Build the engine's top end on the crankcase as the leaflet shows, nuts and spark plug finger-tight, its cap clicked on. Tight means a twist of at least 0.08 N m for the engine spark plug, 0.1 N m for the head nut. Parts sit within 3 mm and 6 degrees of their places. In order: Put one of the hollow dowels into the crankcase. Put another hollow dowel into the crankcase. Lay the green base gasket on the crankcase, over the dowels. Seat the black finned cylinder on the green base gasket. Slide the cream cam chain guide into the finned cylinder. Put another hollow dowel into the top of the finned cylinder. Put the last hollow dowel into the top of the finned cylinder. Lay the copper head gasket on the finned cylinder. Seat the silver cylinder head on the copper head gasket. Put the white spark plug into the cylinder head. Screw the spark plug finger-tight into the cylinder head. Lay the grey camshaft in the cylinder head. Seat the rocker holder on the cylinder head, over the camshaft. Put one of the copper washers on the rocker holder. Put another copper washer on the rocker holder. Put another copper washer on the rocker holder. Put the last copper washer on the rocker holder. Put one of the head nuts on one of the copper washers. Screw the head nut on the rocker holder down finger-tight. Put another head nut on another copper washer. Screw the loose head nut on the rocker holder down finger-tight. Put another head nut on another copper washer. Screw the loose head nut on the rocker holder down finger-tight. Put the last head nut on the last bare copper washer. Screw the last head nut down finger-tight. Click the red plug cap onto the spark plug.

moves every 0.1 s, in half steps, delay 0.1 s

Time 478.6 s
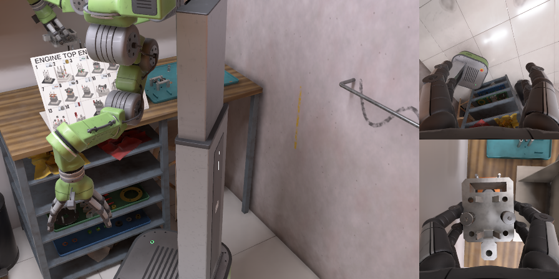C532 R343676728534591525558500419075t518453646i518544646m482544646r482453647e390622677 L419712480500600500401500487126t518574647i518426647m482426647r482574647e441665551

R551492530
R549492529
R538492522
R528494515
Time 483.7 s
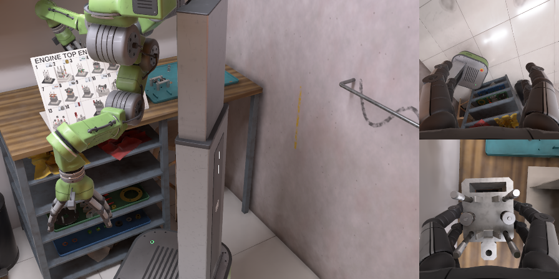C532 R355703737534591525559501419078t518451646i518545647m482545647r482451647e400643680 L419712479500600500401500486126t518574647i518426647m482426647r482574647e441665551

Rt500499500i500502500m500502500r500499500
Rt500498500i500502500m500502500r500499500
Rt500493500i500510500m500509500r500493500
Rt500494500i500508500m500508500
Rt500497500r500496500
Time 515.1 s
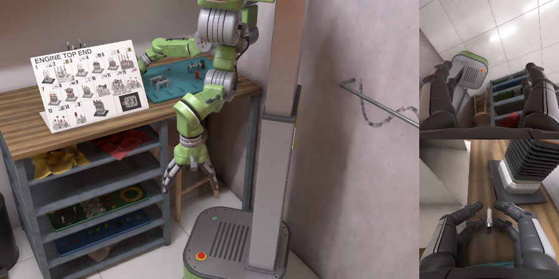C532 R398733735425560473455482587022t518480646i518518646m482519646r482482646e502668707 L490712521500600500401500486126t518574647i518426647m482426647r482574647e512665593

R489490499505506461500
R492492500505506461500t500499500m500501500
R492496500505506463500
R493500498505506463500
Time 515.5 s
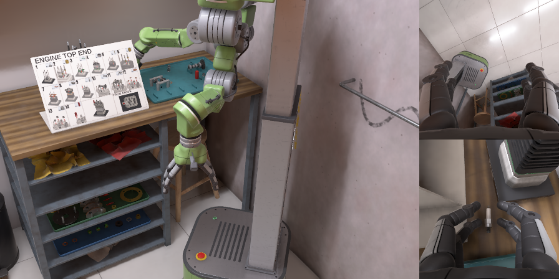C532 R397733735443579479455492589028t518478647i518522647m482523647r482478646e495659708 L490712521500600500401500486126t518574647i518426647m482426647r482574647e512665593

R493502498507506460500
R495502497505506463500
R498500499504504478500
hold
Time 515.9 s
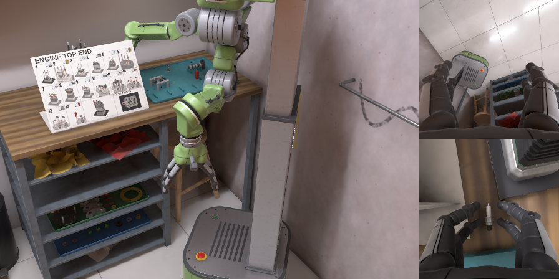C532 R395734735465592484458500591029t518477647i518522647m482523647r482478646e483652710 L490712521500600500401500486126t518574647i518426647m482426647r482574647e512665593

hold
R502496499500500500500
hold
hold
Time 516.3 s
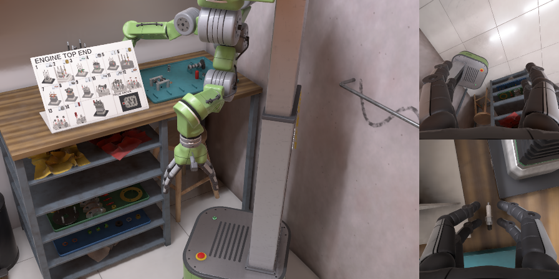C532 R396734735466593484458500591029t518477647i518522647m482523647r482478646e481651710 L490712521500600500401500486126t518574647i518426647m482426647r482574647e512665593

hold
hold
R501506498500498500500e498510501
R501510498500494500500
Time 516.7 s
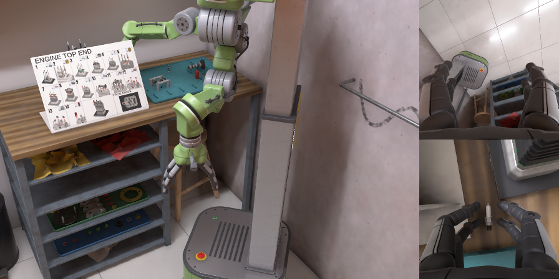C532 R395734735466593484458500591029t518477647i518522647m482523647r482478646e481651711 L490712521500600500401500486126t518574647i518426647m482426647r482574647e512665593

R499510498
R498506501
R502508499
R502506499
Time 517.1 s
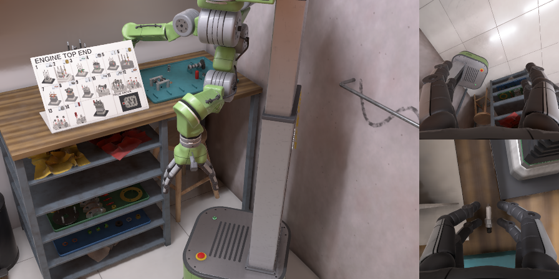C532 R395737735467593483455500590029t518477647i518522647m482523647r482478646e480652711 L490712521500600500401500486126t518574647i518426647m482426647r482574647e512665593

R502504499
hold
hold
Rt500505500i500495500m500495500r500504501
hold
